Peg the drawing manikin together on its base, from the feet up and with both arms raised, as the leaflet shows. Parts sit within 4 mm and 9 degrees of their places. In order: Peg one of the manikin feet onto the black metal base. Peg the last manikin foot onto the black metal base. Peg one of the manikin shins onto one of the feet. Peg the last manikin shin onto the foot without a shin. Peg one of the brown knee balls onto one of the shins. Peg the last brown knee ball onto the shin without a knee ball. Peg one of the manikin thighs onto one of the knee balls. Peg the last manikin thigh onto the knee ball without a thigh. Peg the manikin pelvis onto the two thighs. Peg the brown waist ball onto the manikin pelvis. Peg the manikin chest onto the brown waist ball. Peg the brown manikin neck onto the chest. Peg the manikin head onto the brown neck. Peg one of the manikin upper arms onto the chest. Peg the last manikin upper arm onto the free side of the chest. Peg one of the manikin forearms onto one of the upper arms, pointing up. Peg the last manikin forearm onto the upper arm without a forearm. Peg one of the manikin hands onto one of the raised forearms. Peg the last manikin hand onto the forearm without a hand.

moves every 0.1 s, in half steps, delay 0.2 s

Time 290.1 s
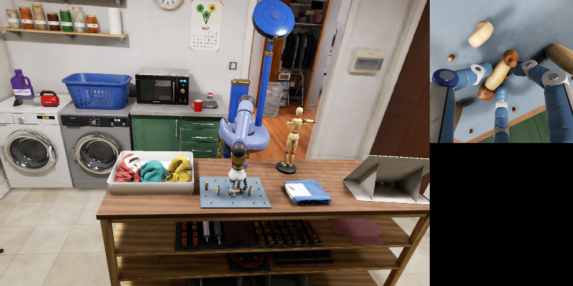C527 R546712529505600499544497410029t500478647i519511647m480512647e558610599

Rt500508497i493495497m507495497
R502496500t500508497i497496498m504495498
R502492500i499496499
R502486500m501494498
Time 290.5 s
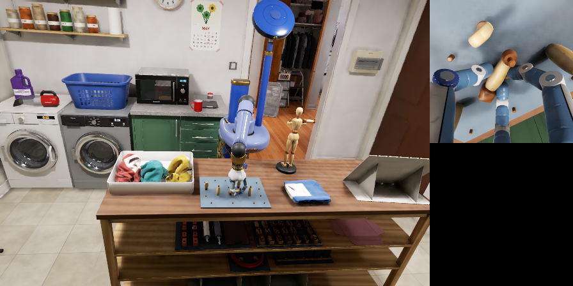C527 R546712529505600499544497410019t500479646i513509644m486510644e558610599

R502480500
R500470500i500495499
R500462500
R498462500
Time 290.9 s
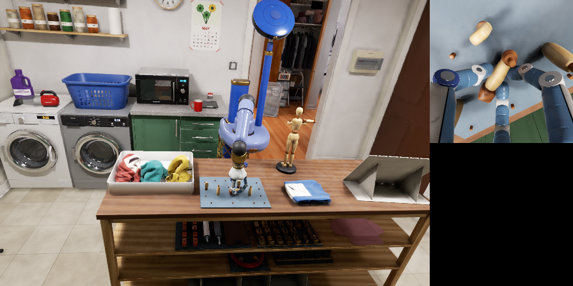C527 R547709529505600499544497410019t500479646i513509644m486510644e558609600

R500468500m501493499
R500482500
Ri501495500m500493499
hold
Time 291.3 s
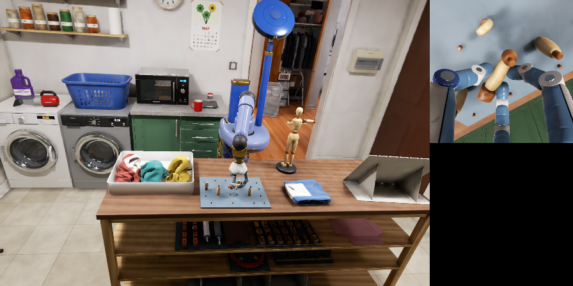C527 R547701529505600499544497410019t500479646i513509644m486509644e558605602

hold
R503494507500494500500
R510486514500488502500
R520476519500480502500
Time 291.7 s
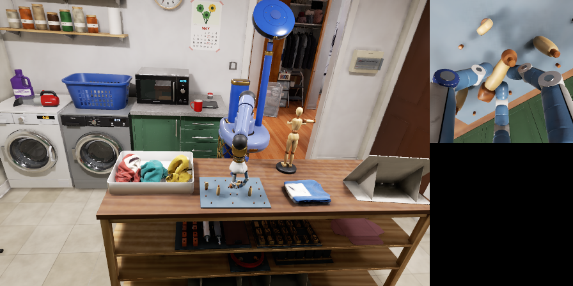C527 R547700529505600499544497410019t500479646i513508645m486509645e558604602

R527468524500472502500
R528464530500468502500
R530462532500466502500
R532460533502466502500
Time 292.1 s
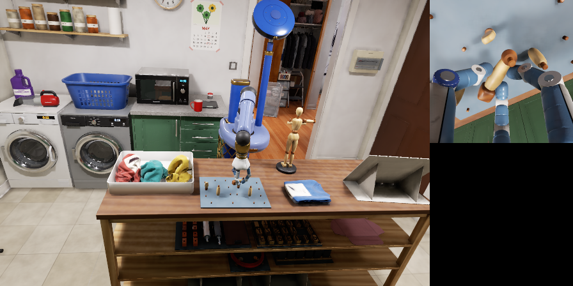C527 R551696533504600499557497418019t500479646i513508645m486509645e560598606

R532460533502466502500
R529460534502464502500
R527462534502464502500
R528462532502466502500
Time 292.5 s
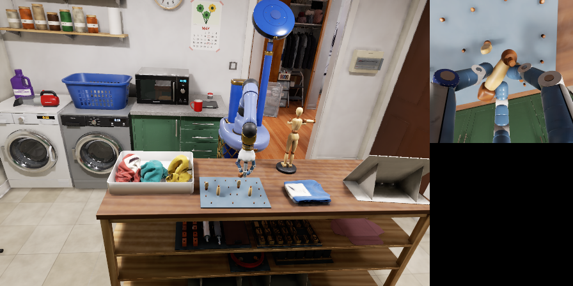C527 R557687540502600500577498436019t500479646i513508645m486509645e563588613

R530462531502466502500
R532462531502466502500
R532460531502466502500
R532460533502466502500
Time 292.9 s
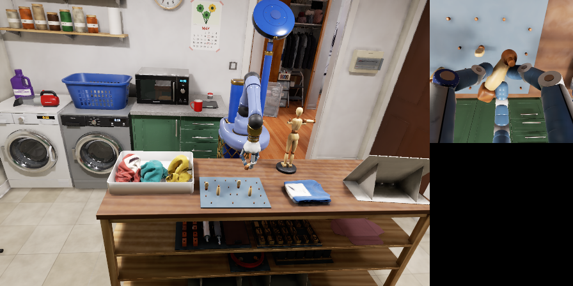C527 R564679547500600500591500459019t500479646i513508645m486509645e565581620

R532462533502466500500
R534460533502466500500
R531460535502466502500
R531462535504466503500
